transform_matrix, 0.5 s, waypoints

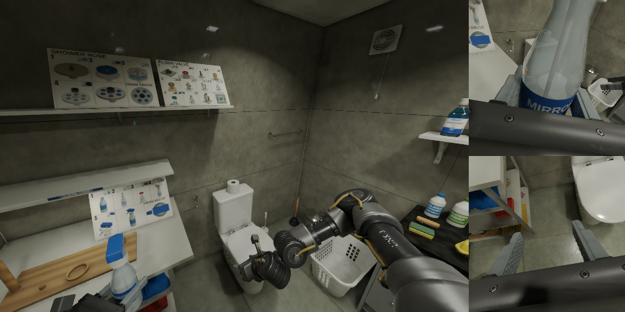R 533 -239 1001, 70 12 -71, 18 -98 0, 68. L 514 119 1149, 79 -59 -17, -60 -80 0, 56. Base. Head -22 20. Camera 136 -37 1625, 87 -35 -34, -37 -93 0
right matrix: 0.697 0.175 0.695 0.533 0.125 -0.985 0.122 -0.239 0.706 0.002 -0.708 1.001; gripper: 0.068
left matrix: 0.138 -0.602 0.786 0.514 -0.107 -0.798 -0.593 0.119 0.985 -0.002 -0.175 1.149; gripper: 0.056
base: 0.000 0.000 0.000
head: -0.384 0.352

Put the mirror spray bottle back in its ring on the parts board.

right matrix: 0.697 0.178 0.695 0.534 0.129 -0.984 0.123 -0.238 0.706 0.003 -0.709 1.001
left matrix: 0.139 -0.603 0.786 0.515 -0.106 -0.798 -0.594 0.120 0.985 -0.001 -0.174 1.148; gripper: 0.048
base: 0.122 0.000 -0.002
head: -0.382 0.354
